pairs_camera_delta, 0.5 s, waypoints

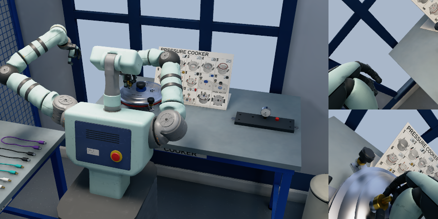R -171 -118 1911, 1 86 52, 63 -40 66, 11, tips 11 23 90, 15 56 91, 5 37 56. L -444 -238 1903, 1 86 51, -29 49 -82, 37, tips 13 -5 95, 13 -73 96, 6 -36 62. Base. Camera 1924, -1 -85 -52

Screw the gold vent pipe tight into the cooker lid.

R: position x=+1 y=-1 z=+1 rotation rx=+0.4 ry=-13.0 rz=-8.4 grip=+4 thumb thumb_x=+1 thumb_y=-3 thumb_z=+0 index index_x=+0 index_y=+2 index_z=+0 middle middle_x=+0 middle_y=+0 middle_z=+1 | L: position x=+1 y=+0 z=+0 rotation rx=+0.0 ry=+0.1 rz=-0.1 grip=-1 thumb thumb_x=+0 thumb_y=+1 thumb_z=+0 index index_x=+0 index_y=+0 index_z=+0 middle middle_x=+0 middle_y=+0 middle_z=-1 | base forward=+0 left=+0 turn_left=+0.0
